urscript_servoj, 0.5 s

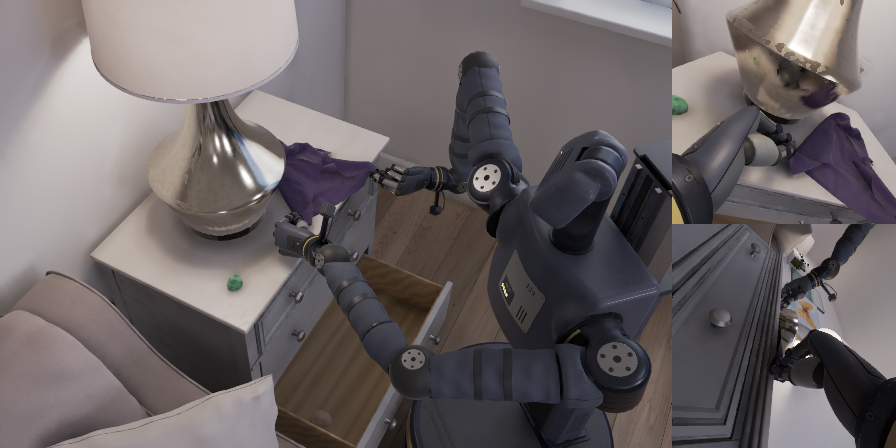R joints 50 110 -140 115 -102 -100 87, 220 -548 736, 74 -67 10, 62 73 28, 0, tips 14 43 126, 25 48 125, 7 51 126, -9 41 57, -21 40 52. L joints 79 -19 -93 62 53 -21 100, 464 -407 782, -33 -80 -50, -92 38 0, 0, tips 17 -43 125, 25 -51 126, 6 -46 125, -10 -43 56, -22 -42 51. Torso joints 456. Camera 692 661 2007, -19 -63 -75, -96 28 1
servoj([0.8757, 1.9201, -2.4349, 2.0132, -1.7786, -1.7399, 1.5224]) # right
rq_move(255) # right
set_thumb([0.014, 0.043, 0.126]) # right
set_index([0.025, 0.048, 0.125]) # right
set_middle([0.007, 0.051, 0.126]) # right
set_ring([-0.009, 0.041, 0.057]) # right
set_little([-0.021, 0.040, 0.052]) # right
servoj([1.3715, -0.3319, -1.6286, 1.0790, 0.9303, -0.3658, 1.7527]) # left
rq_move(255) # left
set_thumb([0.017, -0.043, 0.125]) # left
set_index([0.025, -0.051, 0.126]) # left
set_middle([0.006, -0.046, 0.125]) # left
set_ring([-0.010, -0.043, 0.056]) # left
set_little([-0.022, -0.042, 0.051]) # left
set_torso([0.456])

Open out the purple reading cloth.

servoj([0.7872, 2.0773, -2.2513, 2.1266, -1.6909, -1.6025, 1.8904]) # right
rq_move(254) # right
set_thumb([0.019, 0.082, 0.106]) # right
set_index([0.018, 0.031, 0.116]) # right
set_middle([0.004, 0.033, 0.115]) # right
set_ring([-0.010, 0.043, 0.056]) # right
set_little([-0.021, 0.041, 0.051]) # right
servoj([1.3669, -0.3226, -1.6098, 1.0983, 0.9105, -0.3704, 1.7671]) # left
set_thumb([0.020, -0.077, 0.106]) # left
set_index([0.018, -0.033, 0.117]) # left
set_middle([0.003, -0.031, 0.114]) # left
set_ring([-0.011, -0.043, 0.056]) # left
set_little([-0.021, -0.041, 0.052]) # left
